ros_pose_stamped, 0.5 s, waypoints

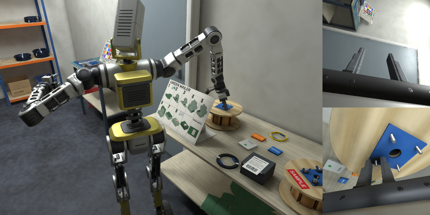R -19 -605 939, -15 -30 -94, 89 -45 0, 20. L 419 394 1129, 91 -41 0, 0 0 100, 50. Base. Camera -1119 223 1620, 84 -29 -46, -34 -94 -2
right_pose: {position: {x: -0.0191, y: -0.6054, z: 0.9391}, orientation: {x: 0.840, y: 0.514, z: -0.147, w: 0.091}}
right_gripper: {position: 0.0197}
left_pose: {position: {x: 0.4186, y: 0.3937, z: 1.1286}, orientation: {x: 0.593, y: 0.386, z: 0.385, w: 0.592}}
left_gripper: {position: 0.0499}
base: {forward: 0.0000, left: 0.0000, turn_left: 0.000}

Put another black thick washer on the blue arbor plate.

right_pose: {position: {x: -0.0191, y: -0.6054, z: 0.9405}, orientation: {x: 0.840, y: 0.514, z: -0.147, w: 0.091}}
right_gripper: {position: 0.0311}
left_pose: {position: {x: 0.4185, y: 0.3936, z: 1.1284}, orientation: {x: 0.594, y: 0.386, z: 0.385, w: 0.592}}
